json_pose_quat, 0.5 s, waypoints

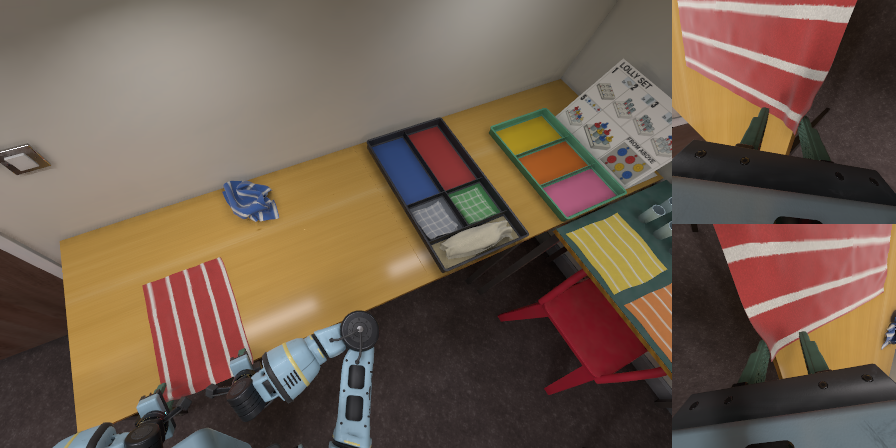R 452 -120 849, 55 1 -83, 83 0 55, 42. L 452 109 850, 56 0 -83, -83 0 -56, 42. Base. Camera 256 -275 1943, 41 -22 -89, -40 -91 4
{"right": {"position": [0.452, -0.120, 0.849], "rotation": [0.202, 0.675, 0.679, 0.205], "gripper": 0.042}, "left": {"position": [0.452, 0.109, 0.850], "rotation": [0.205, -0.678, 0.676, -0.206], "gripper": 0.042}, "base": [0.000, 0.000, 0.000]}

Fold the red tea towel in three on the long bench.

{"right": {"position": [0.450, -0.121, 0.848], "rotation": [0.201, 0.675, 0.679, 0.204], "gripper": 0.030}, "left": {"position": [0.449, 0.108, 0.848], "rotation": [0.204, -0.678, 0.676, -0.205], "gripper": 0.028}}
